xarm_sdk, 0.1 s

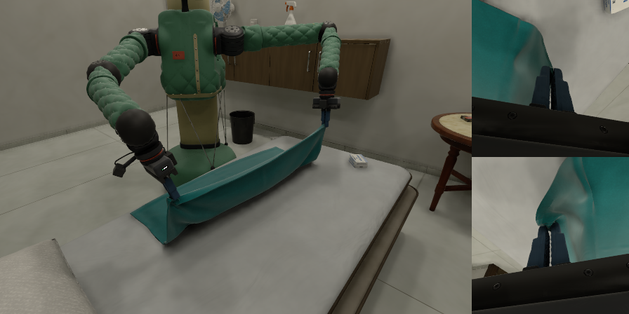R 1036 48 213, -6 30 -95, -81 -57 -13, 5. L 511 653 211, 20 0 -98, 64 76 13, 4. Camera 1639 199 614, -90 3 -44, 4 100 -2
right.set_servo_cartesian([1036.4, 48.1, 213.5, -172.5, 16.0, -52.7])
right.set_gripper_position(36)
left.set_servo_cartesian([510.6, 653.5, 211.5, 172.4, 8.6, 138.6])
left.set_gripper_position(34)

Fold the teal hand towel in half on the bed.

right.set_servo_cartesian([1051.8, 61.3, 202.1, -172.5, 14.5, -54.7])
right.set_gripper_position(0)
left.set_servo_cartesian([525.1, 666.2, 198.0, 172.5, 8.1, 138.6])
left.set_gripper_position(0)
